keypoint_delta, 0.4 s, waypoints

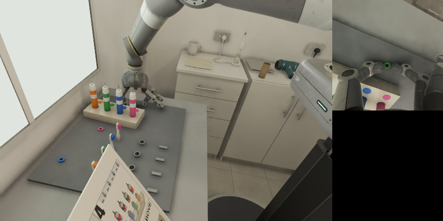R -97 508 733, 0 100 0, 99 0 17, 15, tips 0 -20 158, 30 125 157, 0 18 160, -30 125 157. Base. Camera 523, 6 58 81, 100 -10 0

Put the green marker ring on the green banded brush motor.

R500500500514500503484500498t500500499i500501499m500497499r500500500 B500500500
